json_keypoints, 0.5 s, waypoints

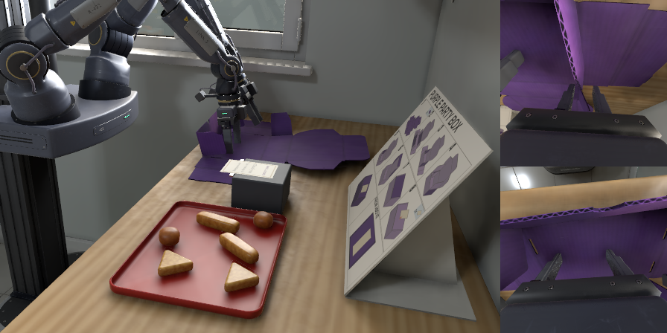R 514 65 16, 13 0 -99, -1 100 0, 85. L 548 230 49, 53 0 -84, -1 100 0, 34. Base. Camera 817 -1092 437, -19 90 -38, 97 23 5
{"right": {"points": [498.2, 65.1, 134.8, 514.9, 12.9, 15.9, 513.5, 117.9, 16.0]}, "left": {"points": [483.8, 230.2, 150.9, 547.8, 257.2, 49.4, 548.2, 203.2, 49.6]}, "base": [0.0, 0.0, 0.000]}

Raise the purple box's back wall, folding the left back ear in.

{"right": {"points": [498.9, 63.1, 126.2, 515.9, 10.6, 7.4, 514.8, 115.9, 7.3]}, "left": {"points": [505.6, 223.0, 161.9, 571.9, 251.9, 62.5, 573.6, 198.0, 62.6]}, "base": [0.0, -0.1, 0.000]}
